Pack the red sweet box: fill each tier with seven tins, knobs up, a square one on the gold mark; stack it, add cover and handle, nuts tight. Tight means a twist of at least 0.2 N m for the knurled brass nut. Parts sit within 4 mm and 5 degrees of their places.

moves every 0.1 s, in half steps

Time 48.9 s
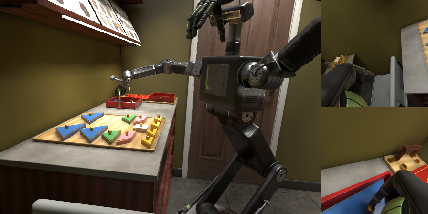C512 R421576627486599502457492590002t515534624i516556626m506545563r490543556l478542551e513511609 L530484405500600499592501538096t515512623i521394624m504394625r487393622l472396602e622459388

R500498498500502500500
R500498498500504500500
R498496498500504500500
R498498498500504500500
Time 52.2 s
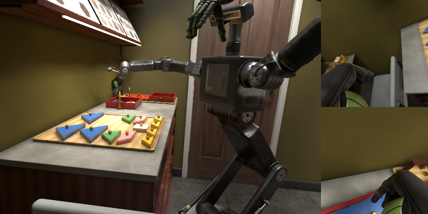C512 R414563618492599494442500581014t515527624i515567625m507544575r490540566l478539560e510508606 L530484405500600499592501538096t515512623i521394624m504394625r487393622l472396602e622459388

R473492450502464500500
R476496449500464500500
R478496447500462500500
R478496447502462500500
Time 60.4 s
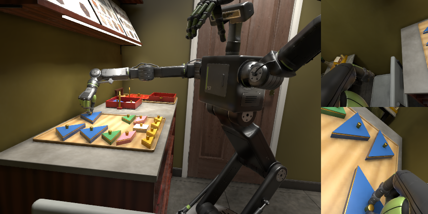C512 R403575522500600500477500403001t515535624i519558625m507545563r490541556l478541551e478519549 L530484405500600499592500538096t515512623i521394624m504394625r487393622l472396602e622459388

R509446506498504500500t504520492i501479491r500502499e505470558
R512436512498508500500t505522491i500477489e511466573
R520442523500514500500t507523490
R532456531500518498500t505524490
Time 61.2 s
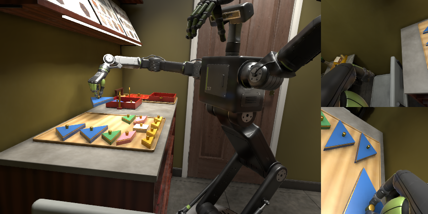C512 R413553535500600500451500413001t516536624i516558625m507545563r490543556l478542551e491507586 L530484405500600499592500538096t515512623i521394624m504394625r487393622l472396602e622459388

R541442558498534500500
R539444556500534498500
R535452557500534498500e548486548
R533466557500534498500
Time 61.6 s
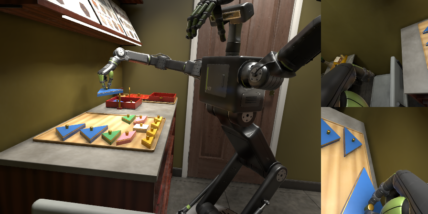C512 R421542548499600499431499428001t517536624i518558625m507545563r490543556l478542551e503504600 L530484405500600499592500538096t515512623i521394624m504394625r487393622l472396602e622459388

R531480559500534500500
R530490562502534500500
R528494562500534498500
R523496561500534498500
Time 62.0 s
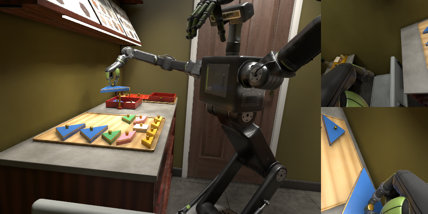C512 R426540559499600500416499445001t517536624i518558625m507545563r490543556l478542551e513507608 L530484405500600499592500538096t515512623i521394624m504394625r487393622l472396602e622459388

R522498563500534500500
R520496563502536500500
R518496564502536500500
R516496564500534500500
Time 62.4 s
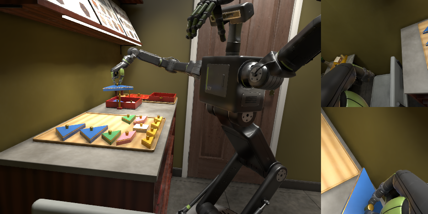C512 R430540573500600500405500469001t517536624i518558625m507545563r490543556l478542551e521510613 L530484405500600499592500538096t515512623i521394624m504394625r487393622l472396602e622459388

R514498565500534500500
R512498565500534500500
R508498566502534500500
R504498568502534500500
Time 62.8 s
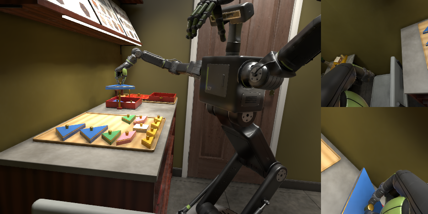C512 R433540590500600500400500498001t517536624i518558625m507545563r490543556l478542551e526513616 L530484405500600499592501538096t515512623i521394624m504394625r487393622l472396602e622459388

R502498569500534500500
R502498569500534500500
R501514561502532500500
R499540549502526500500
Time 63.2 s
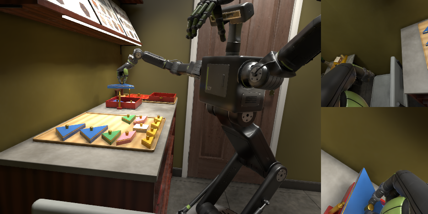C512 R433541605500600500403500523001t517536624i518558625m507545563r490543556l478542551e529514617 L530484405500600499592501538096t515512623i521394624m504394625r487393622l472396602e622459388

R500562531500516500500
R500570512
R502562500500502500500
R502550498
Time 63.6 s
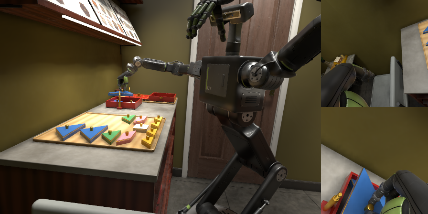C512 R433556609500600499405500530001t517536624i518558625m507545563r490543556l478542551e531515618 L530484406500600499592501538096t515512623i521394624m504394625r487393622l472396602e622459388

R502534498
R502520498
R502506498
hold
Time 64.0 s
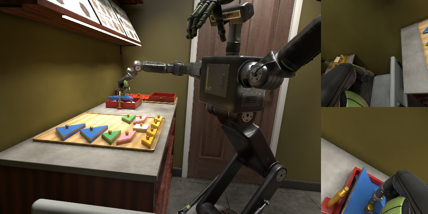C512 R433562609500600499405500530001t517536624i518558625m507545563r490543556l478542551e531515618 L530484405500600499592501538096t515512623i521394624m504394625r487393622l472396602e622459388

hold
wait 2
R499496496
hold
hold
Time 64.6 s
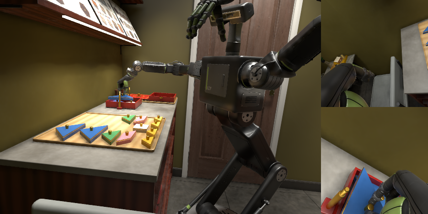C512 R432562609500600499405500530001t517536624i518558625m507545563r490543556l478542551e531515618 L530484405500600499592501538096t515512623i521394624m504394625r487393622l472396602e622459388

hold
R502498498500498500500
R502498500498496502500
R501500504496496503500
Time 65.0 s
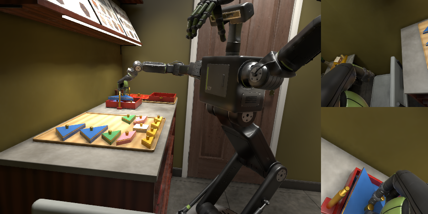C512 R432562609499600499404500529001t517536624i518558625m507545563r490543556l478542551e532515618 L530484405500600499592501538096t515512623i521394624m504394625r487393622l472396602e622459388

R501502506495494505500
R501502506493492505500
R501504506493492505500
R501504504494492503500
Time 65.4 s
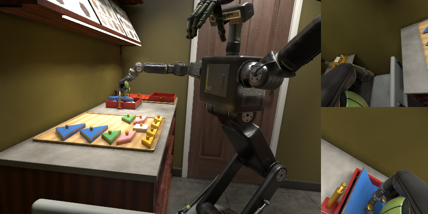C512 R432563610496600494403498523001t517536624i518558625m507545563r490543556l478542551e534516618 L530484405500600499592501538096t515512623i521394624m504394625r487393622l472396602e622459388

R502506502496494503500
R500506502496496503500
R502508500
R502508500
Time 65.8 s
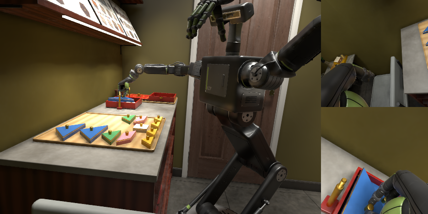C512 R432565611495600492402497521001t517536624i518558625m507545563r490543556l478542551e535516619 L530484405500600499592501538096t515512623i521394624m504394625r487393622l472396602e622459388

R502508498
R500508498
R500508498
R502508498
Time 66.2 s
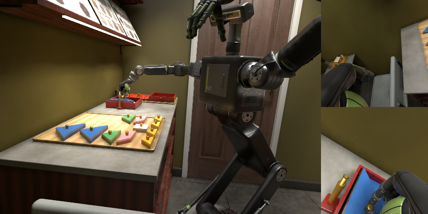C512 R432568611495600492402497521001t517536624i518558625m507545563r490543556l478542551e535516619 L530484405500600499592501538096t515512623i521394624m504394625r487393622l472396602e622459388

R502508498
R502506498
R500502498
hold
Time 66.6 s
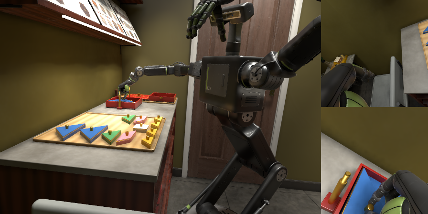C512 R432570611495600492402497521001t517536624i518558625m507545563r490543556l478542551e534516619 L530484405500600499592501538096t515512623i521394624m504394625r487393622l472396602e622459388

R502498498
hold
hold
hold
R499496496
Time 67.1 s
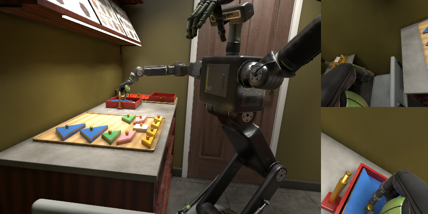C512 R432570611495600492402497521001t517536624i518558625m507545563r490543556l478542551e535516619 L530484405500600499592501538096t515512623i521394624m504394625r487393622l472396602e622459388

R501498494498500502500
R501502494
R501506496
R499508496
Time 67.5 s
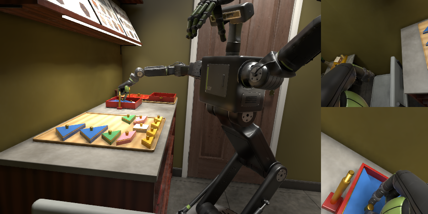C512 R432571610494599491402496521001t517536624i518558625m507545563r490543556l478542551e535516619 L530484405500600499592501538096t515512623i521394624m504394625r487393622l472396602e622459388

R500508498
R502508498
R502508498
R502506498
